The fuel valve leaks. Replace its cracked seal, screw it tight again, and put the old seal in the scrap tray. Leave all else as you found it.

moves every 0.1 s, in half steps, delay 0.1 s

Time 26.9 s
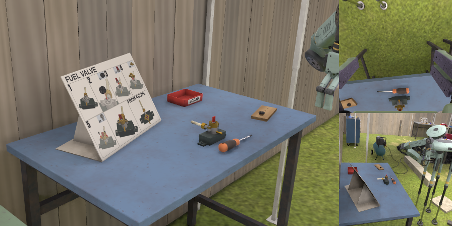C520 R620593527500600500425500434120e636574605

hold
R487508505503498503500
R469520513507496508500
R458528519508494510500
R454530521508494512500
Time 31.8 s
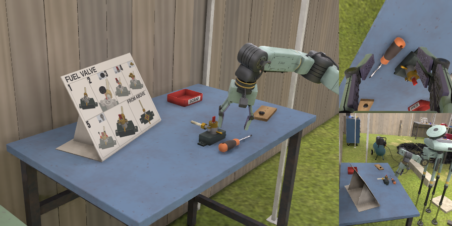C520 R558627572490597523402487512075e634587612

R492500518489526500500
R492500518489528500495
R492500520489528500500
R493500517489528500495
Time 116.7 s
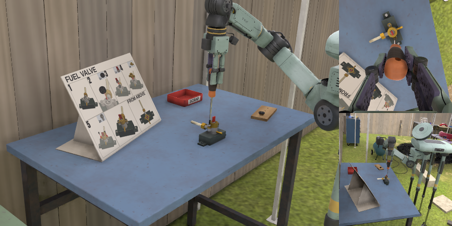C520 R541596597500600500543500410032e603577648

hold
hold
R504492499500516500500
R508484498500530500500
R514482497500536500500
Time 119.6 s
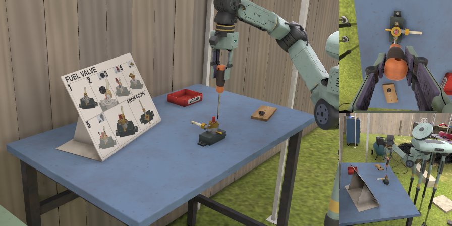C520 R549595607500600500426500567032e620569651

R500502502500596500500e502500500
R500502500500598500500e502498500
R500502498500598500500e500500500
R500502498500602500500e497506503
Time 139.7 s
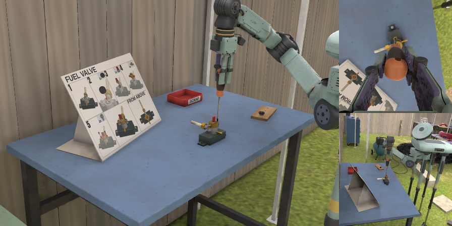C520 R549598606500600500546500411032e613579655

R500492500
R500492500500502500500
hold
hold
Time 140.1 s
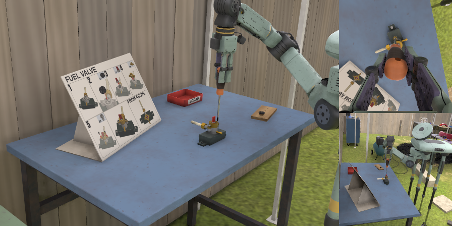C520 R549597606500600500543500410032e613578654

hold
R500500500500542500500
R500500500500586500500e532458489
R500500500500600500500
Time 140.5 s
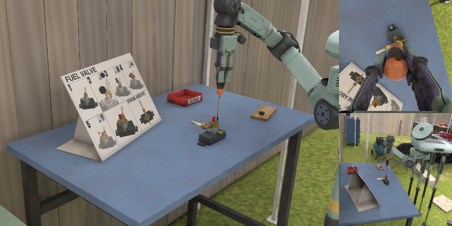C520 R549597606500600500539500408032e614577654

R500500500498600500500e526468488
R500500500498602500500e511486496
R500498500500604500500e502496500
R500498500500602500500e496504501
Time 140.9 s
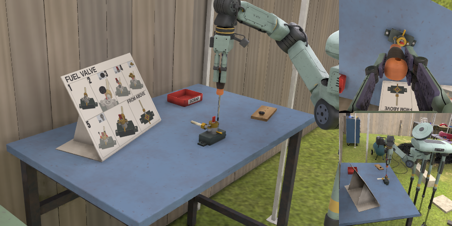C520 R549597606500600500456500410032e620569652

R500500500500600500500e502500500
R498500502500600500500e506494499
R500500500500602500500e500500500
R500500500500600500500e497506503
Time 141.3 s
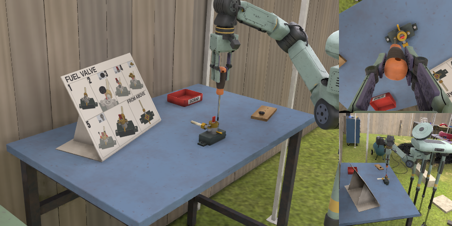C520 R549597607500600500405500467032e620569651

R500500500500600500500e500502500
R500498500500602500500e502500500
R500498500500602500500e498504502
R500500500500604500500e504496499
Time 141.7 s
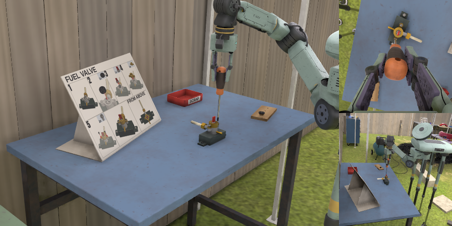C520 R549597607500600500409500541032e620569651

R500500500500602500500e506494499
R500500500500602500500e500502502
R500500500500602500500e497506503
R500500500500602500500e500502500
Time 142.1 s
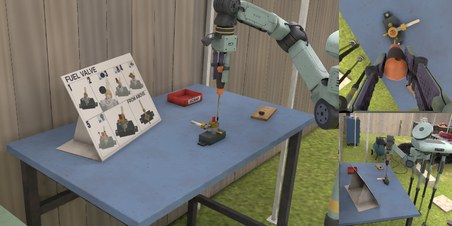C520 R549597607500600500465500594032e620569651

R500498500500602500500e500500500
R502500500500604500500e498504502
R500500500500602500500e504496499
R500500500500602500500e503494497
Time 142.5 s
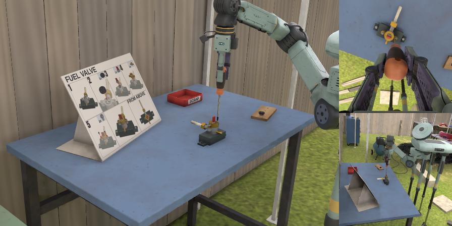C520 R549597607500600500540500592032e620570652

R500500498500598500500e496504501
R500502500500568500500e497506503
R500502500500538500500
R500502500500514500500
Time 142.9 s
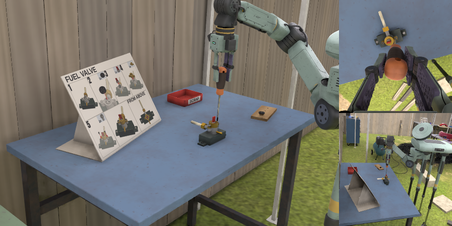C520 R549597607500600500588500547032e620570652

R500504500500504500500
R500506500
R500504500500498500500
R500504500500488500500
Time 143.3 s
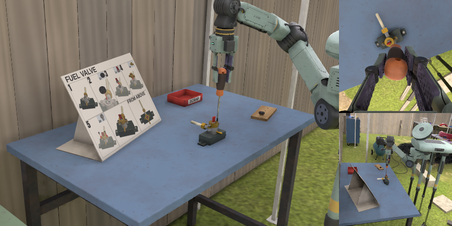C520 R549598607500600500591500541032e621569652

R500504500500474500500
R500502500500444500500
R500502500500414500500e478532513
R500502500500402500500
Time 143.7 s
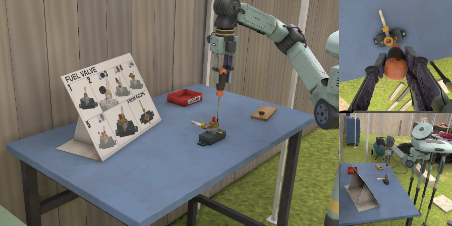C520 R549598607500600500579500561032e618572653

R500502500500400500500
R500502502498400500500e479532509
R498502502498400500500e493514504
R500502500498400500500e500504502
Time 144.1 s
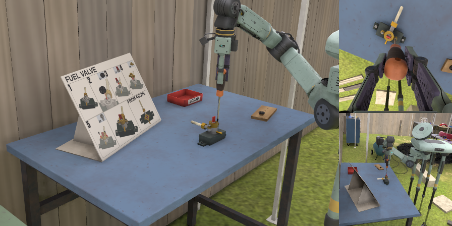C520 R549598607500600500517500599032e613579655

R500502500500400500500e500500500
R500502500500398500500e500502500
R498502500500400500500e500502500
R498502500500402500500e500500500
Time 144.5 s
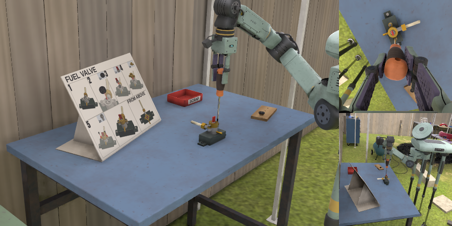C520 R549598607500600500444500583032e613580655

R498502498500398500500e500500502
R500502498500398500500e502500502
R500502500500398500500e502502502
R500502500498400500500e502502502
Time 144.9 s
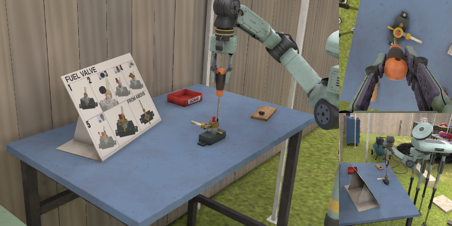C520 R549598607500600501402500521032e612579655

R500502500498402500500e500502502
R500502498500400500500e500500500
R500502498500398500500e500500500
R500502500500400500500e500502500
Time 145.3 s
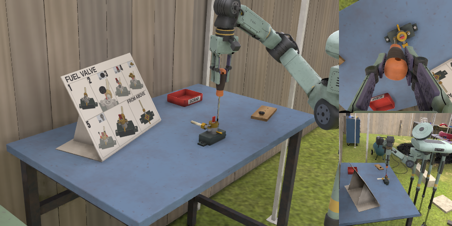C520 R549598607500600500415500448032e613580655

R500502500500400500500e500502502
R500502500500402500500e500502502
R500502500500400500500e500500500
R500502500500398500500e502500500
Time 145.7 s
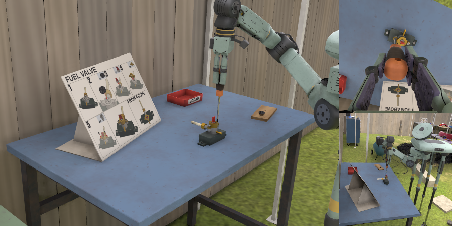C520 R549598606499600500473500404032e612580655

R500502500500404498500e500500500
R500502500500428500500e500500500
R500502500500454500500e502500502
R500500500500482500500
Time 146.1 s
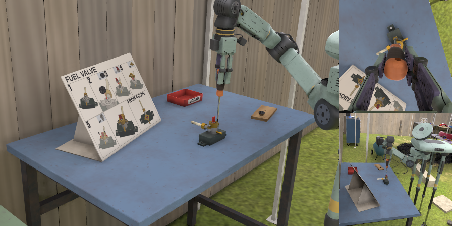C520 R549598606500600500540500408032e613580655

R500498500500504500500
R500496500500510500500
R500492500
R500492500
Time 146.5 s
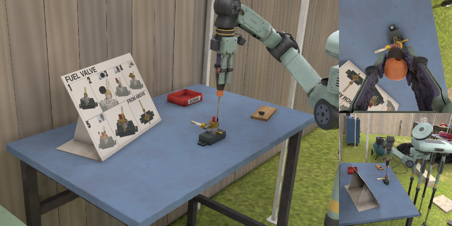C520 R549598606500600500544500410032e613579655

R500494500500502500500
R500496500
hold
hold
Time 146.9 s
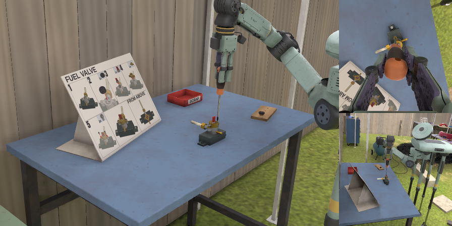C520 R549597606500600500543500410032e613578654

R500498500500542500500
R500500500500586500500e532458489
R500500500500602500500
R500498500498600500500e525470491
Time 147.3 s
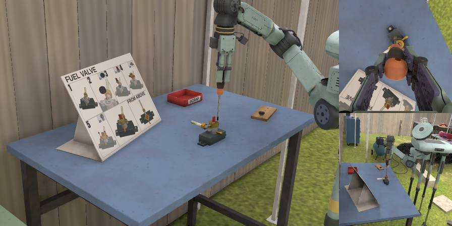C520 R549597606500600501511501401032e616573653

R498498502498602500500e513486495
R498500502500602500500e504496499
R500500500500602500500e497506503
R500500500500602500500e504498499
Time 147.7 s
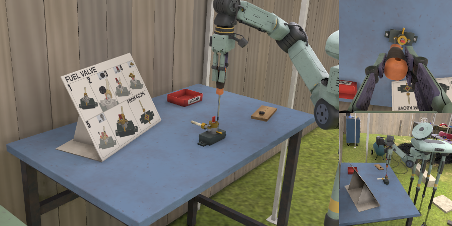C520 R549596607500600500440500420032e620569651

R500500502500600500500e505494497
R500498500500600500500e500502502
R500500500500602500500e497506503
R500500500500602500500e500502502
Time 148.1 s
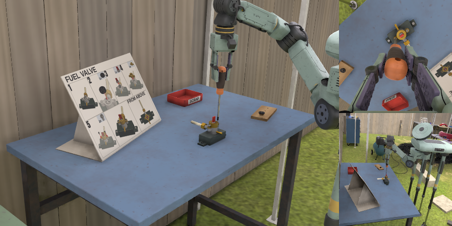C520 R549596607500600500401500485032e620569651

R500500500500602500500e502500502
R500500500500600500500e498504502
R500500500500602500500e504498499
R500500500500602500500e506496499
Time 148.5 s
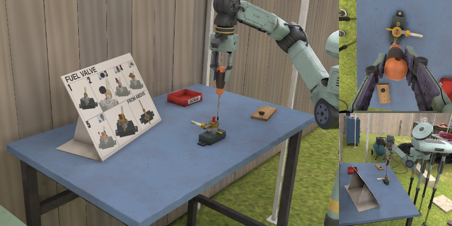C520 R549597607500600500419500558032e620569652

R502498500500600500500e500502502
R502500500500600500500e497506503
R500500500500602500500e500502500
R500500500500602500500e500500500
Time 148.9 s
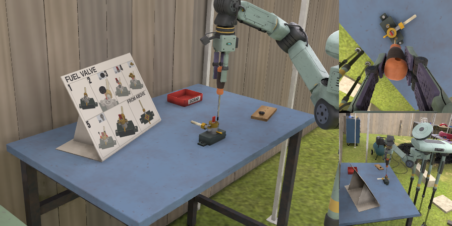C520 R549597607500600500483500599032e620569652

R500500500500602500500e496502501
R500500500500602500500e502496498
R500500500500602500500e503494497
R500500498500596500500e496502501
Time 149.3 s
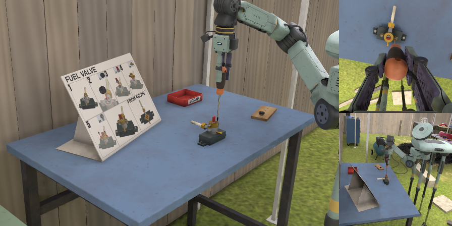C520 R549597607500600500556500583032e620569652

R500500498500568500500e497504503
R500502500500536500500
R500504500500516500500
R500504500500504500500
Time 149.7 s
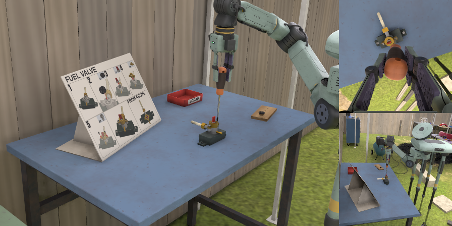C520 R549597607500600500590500543032e620569652

R500504500
R500504500
R500504500500488500500
R500504500500472500500
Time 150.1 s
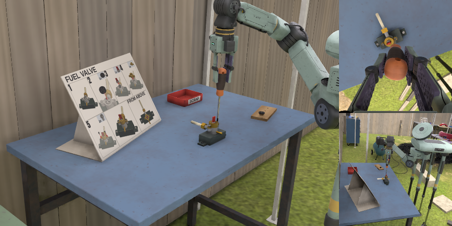C520 R549598607500600500591500542032e620569652

R500502500500442500500
R500502500500414500500e478534513
R500502502500404500500
R500502502498400500500
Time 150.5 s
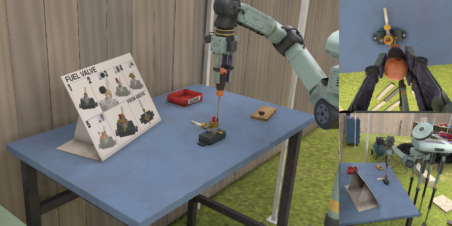C520 R549598607500600500567500575032e617574653

R500502500500398500500e479530507
R500502500500402500500e494508501
R500502500500400500500e500502502
R498502500500400500500e500502502
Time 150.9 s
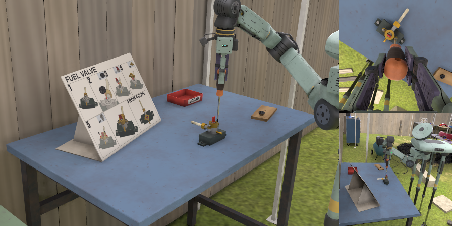C520 R549598607500600501497499600032e613579655

R498502500500402500500e500502500
R498502500500402500500e500502500
R500502500500402500500e502500502
R500502500500400500500e502500502
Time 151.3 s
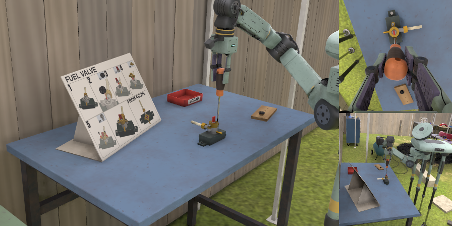C520 R549598607500600500429500571032e613580655

R500502500500400500500e500500500
R498502500500400500500e500502500
R500502500500398500500e500500500
R500502500500400500500e500500500
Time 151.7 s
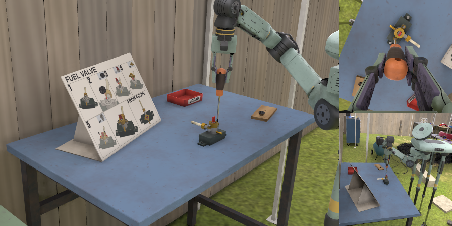C520 R549598607500600500400500503032e613580655

R500502500500402500500e500500500
R500502500500400498500e500500500
R500502500500402500500e500500500
R500502500500400500500e500500500
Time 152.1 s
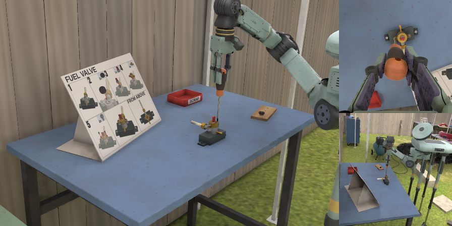C520 R549598607500600500426500433032e613579655

R500502500500400500500e500500500
R500502500500400500500e500500500
R500502500500398500500e498500500
R500502500500404500500e498500500
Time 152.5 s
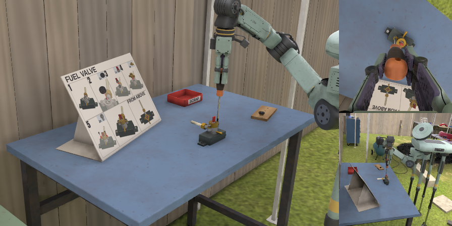C520 R549598607499600500492500400032e613579655

R500502500500428500500e498500498
R500500500500454500500e500498498
R500500500500484500500
R500498500500504500500
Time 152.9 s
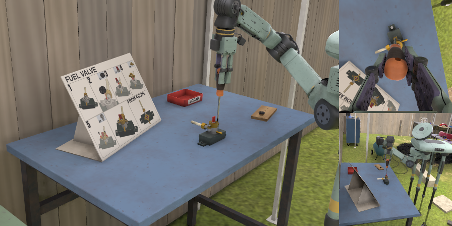C520 R549598607500600500547500411032e613579655

R500494498500508500500
R500492498500506500500
R500492500500504500500
R500494500
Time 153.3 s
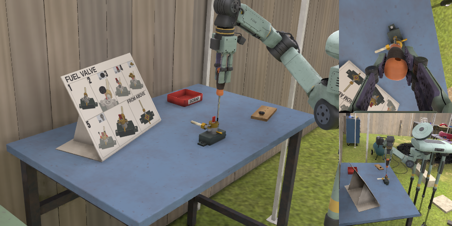C520 R549597606500600500544500410032e613578654

R500496500
hold
hold
R500500500500544500500
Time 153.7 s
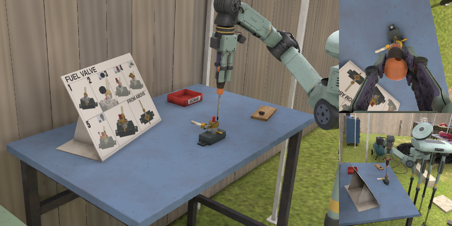C520 R549596606500600500543500410032e613578654

R500500500500586500500e532458489
R500498500500600500500
R500498500500600500500e526468488
R498500502498602500500e513486495
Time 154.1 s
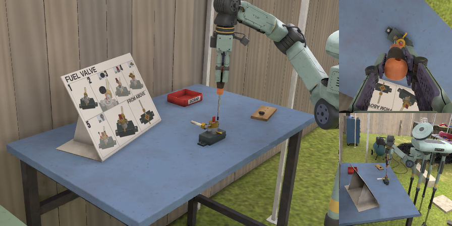C520 R549596606500600500484500401032e618571652

R498500502498602500500e504498499
R500500500500600500500e497504503
R500500500500602500500e495506503
R500500500500602500500e504496499
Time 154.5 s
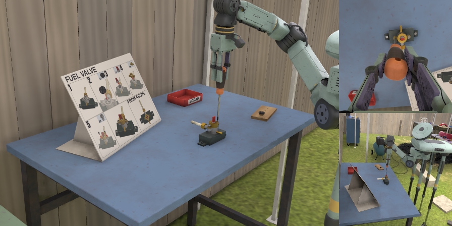C520 R549596607500600500419500441032e620569651

R500500502500602500500e503496497
R500500500500600500500e500502500
R500500500500600500500e500502500
R502498500500602500500e500500500
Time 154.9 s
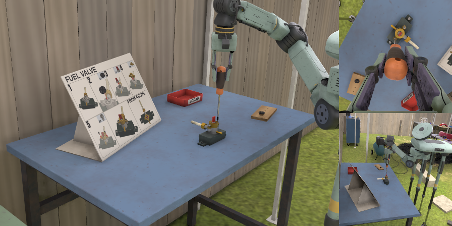C520 R549597607500600500401500514032e620569651

R502498500500602500500e498504502
R500500500500602500500e497506503
R500502500500600500500e504496499
R500500500500600500500e504496499
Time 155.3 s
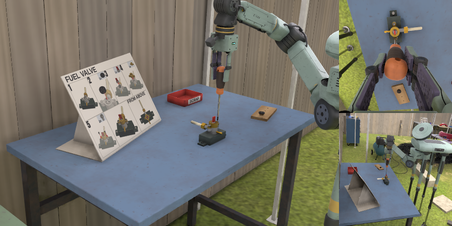C520 R549596607500600500439500579032e619570652

R500498500500602500500e500500502
R500500500500602500500e500500500
R500500500500600500500e502500500
R500500500500602500500e498504502
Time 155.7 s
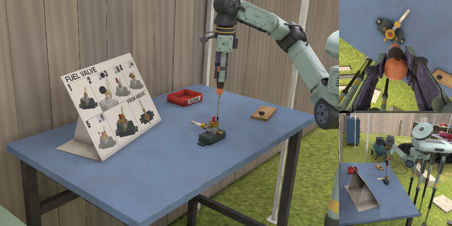C520 R549597607500600500511500599032e620569651

R500498500500604500500e497506503
R502500500500600500500e503496497
R502500500500594500500e502498500
R500500498500568500500e500500500
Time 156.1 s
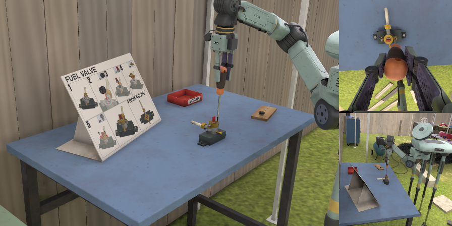C520 R549597607500600500577500563032e620569651

R498504498500538500500
R500506500500516500500
R502504500
R502504500
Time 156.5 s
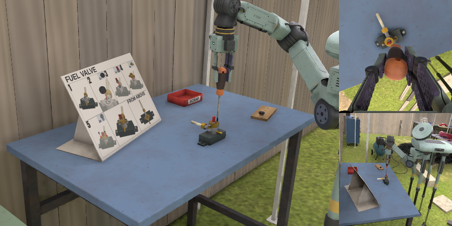C520 R549597607500600500591500541032e621569651

R500504500500498500500
R500504500500488500500
R500502500500474500500
R500502502500442500500
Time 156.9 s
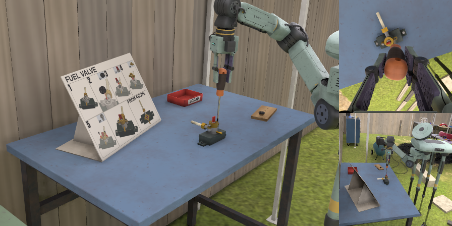C520 R549598606500600500588500547032e621569652

R500502502500414500500
R500502502500404500500e472536512
R500502500500402500500
R498502500500400500500e478526505
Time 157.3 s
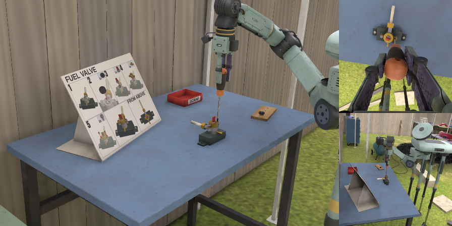C520 R549598607499600500544500590032e616576654

R498502500500398498500e490512502
R498502500500400500500e498504500
R500502500500400500500e500502502
R500502500500400500500e500502502
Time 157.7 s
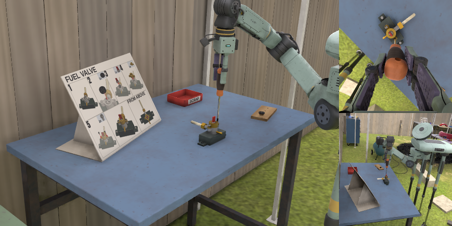C520 R549598607500600500469500595032e613579655

R500502500500400500500e500500500
R498502500500400500500e502500500
R498502500500402498500e500500500
R498502500500400500500e500500500
